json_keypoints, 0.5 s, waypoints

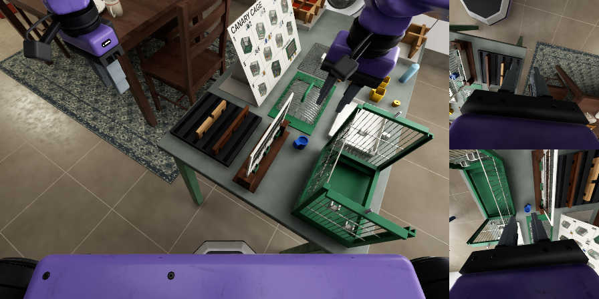R 419 -221 309, 0 0 -100, 52 85 0, 30. L 471 238 309, -1 0 -100, 52 85 0, 30. Base. Head 0 60. Camera 118 0 632, 50 0 -87, 0 -100 0
{"right": {"points": [419.1, -220.6, 428.8, 406.3, -242.0, 308.8, 432.4, -199.3, 308.9]}, "left": {"points": [471.7, 238.3, 429.2, 484.1, 259.6, 309.1, 457.9, 216.9, 309.3]}, "base": [0.0, 0.0, 0.000], "head": [-0.001, 1.050]}

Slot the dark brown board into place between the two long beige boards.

{"right": {"points": [418.7, -219.6, 429.1, 406.0, -241.0, 309.1, 432.1, -198.3, 309.1]}, "left": {"points": [470.4, 239.2, 429.2, 483.0, 260.4, 309.1, 456.8, 217.8, 309.3]}, "base": [16.3, -0.4, -0.043]}
